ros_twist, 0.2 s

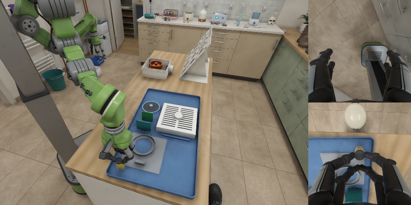R 30 -632 68, 0 0 -100, -58 81 0, 19, tips 18 -17 146, 18 18 146, -18 5 146, -18 -5 146. L 372 266 57, 0 0 -100, 0 -100 0, 126, tips 18 74 147, 18 -74 147, -18 -74 147, -18 74 147. Base. Camera -90 -942 581, 51 58 -64, 76 -65 1

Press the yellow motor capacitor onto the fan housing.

right_twist: {linear: {x: 0.187, y: 0.093, z: 0.072}, angular: {x: -0.01, y: 0.00, z: 0.13}}
right_gripper: {position: 0.004}
right_thumb: {thumb_x: 0.000, thumb_y: 0.000, thumb_z: 0.000}
right_index: {index_x: 0.000, index_y: 0.000, index_z: 0.000}
right_middle: {middle_x: 0.000, middle_y: 0.000, middle_z: 0.000}
right_ring: {ring_x: 0.000, ring_y: 0.000, ring_z: 0.000}
left_twist: {linear: {x: 0.000, y: 0.000, z: 0.000}, angular: {x: 0.00, y: 0.00, z: 0.00}}
left_gripper: {position: 0.126}
left_thumb: {thumb_x: 0.000, thumb_y: 0.000, thumb_z: 0.000}
left_index: {index_x: 0.000, index_y: 0.000, index_z: 0.000}
left_middle: {middle_x: 0.000, middle_y: 0.000, middle_z: 0.000}
left_ring: {ring_x: 0.000, ring_y: 0.000, ring_z: 0.000}
cmd_vel: {linear: {x: 0.000, y: 0.000}, angular: {z: 0.00}}
